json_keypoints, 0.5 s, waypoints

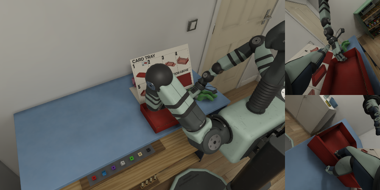R 408 -50 21, 0 0 -100, 4 100 0, 14, tips 13 26 105, 18 53 105, 3 53 106, -11 53 102. L 374 98 122, 5 -32 -95, -46 83 -31, 25, tips 48 -87 62, 23 -120 81, 4 -129 86, -15 -122 82. Base. Camera -156 608 911, 62 -34 -71, -48 -88 0
{"right": {"points": [408.4, -50.4, 141.4, 407.4, -67.3, 21.3, 408.7, -33.1, 21.4], "thumb": [12.5, 26.1, 104.9], "index": [17.7, 52.5, 104.8], "middle": [3.1, 53.2, 105.6], "ring": [-10.6, 52.7, 101.8]}, "left": {"points": [368.1, 136.7, 235.6, 363.4, 116.9, 115.2, 384.1, 79.5, 128.9], "thumb": [48.0, -87.0, 62.2], "index": [22.6, -120.3, 80.9], "middle": [3.7, -128.7, 85.7], "ring": [-15.1, -121.9, 81.8]}, "base": [0.0, 0.0, 0.000]}

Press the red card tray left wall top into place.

{"right": {"points": [407.9, -51.7, 141.1, 407.7, -67.7, 21.0, 408.9, -34.0, 21.3], "thumb": [12.7, 25.9, 103.9], "index": [18.2, 52.1, 104.8], "middle": [3.1, 53.1, 105.7], "ring": [-10.6, 51.9, 100.9]}, "left": {"points": [380.9, 180.4, 267.7, 387.5, 171.4, 146.1, 413.8, 137.1, 158.4], "thumb": [46.5, -87.0, 62.2], "index": [22.7, -120.3, 80.8], "middle": [3.5, -128.0, 86.4], "ring": [-15.0, -121.0, 81.9]}, "base": [-0.1, -0.5, 0.000]}
